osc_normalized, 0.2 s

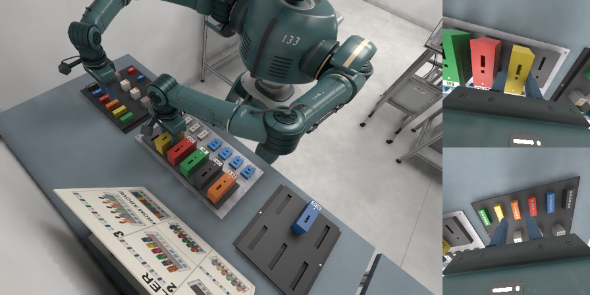R 472 -356 68, 0 0 -100, 0 -100 0, 36. L 438 -84 48, 0 0 -100, 0 -100 0, 34. Base. Camera 689 271 668, -46 -29 -84, -66 74 11

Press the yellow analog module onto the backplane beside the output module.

[0.000, 0.000, 0.000, 0.000, 0.000, 0.000, 0.35, 0.000, 0.000, -0.014, 0.000, 0.000, 0.000, 1.00, 0.000, 0.000, 0.000]
